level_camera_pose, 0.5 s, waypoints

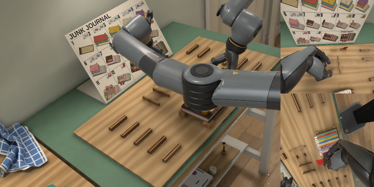R 136 655 919, -88 45 14, 44 89 -10, 0, tips 17 40 123, 24 54 125, 6 52 125, -14 43 56. L -11 642 1003, 69 71 18, 71 -58 -40, 20, tips 16 -29 124, 25 -65 125, 6 -66 124, -13 -40 67. Base. Camera 1581, -9 61 79, 99 14 0
R534664480412545514544589490000t500500500i500500500m500500500r500500500 L497660501569571518571442460020t500500500i500500500m500500500r500500500 B500500500

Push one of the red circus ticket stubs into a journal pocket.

R544671457409528530528596495000t501507498i500496498m500497499 L496662510534593513579479442020
